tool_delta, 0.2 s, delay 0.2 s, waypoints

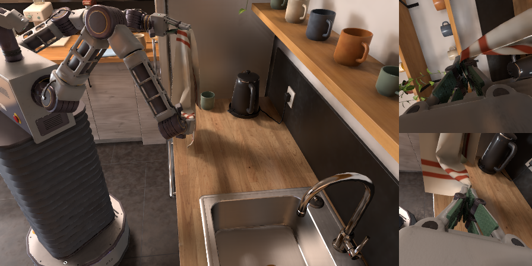R -32 708 975, 25 55 79, 96 -2 -30, 2. L -53 379 1204, 97 7 -21, -8 100 -4, 2. Camera 898, 1 61 79, 100 -1 0

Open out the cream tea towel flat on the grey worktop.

R491488521500500500498 L508473504500499502498
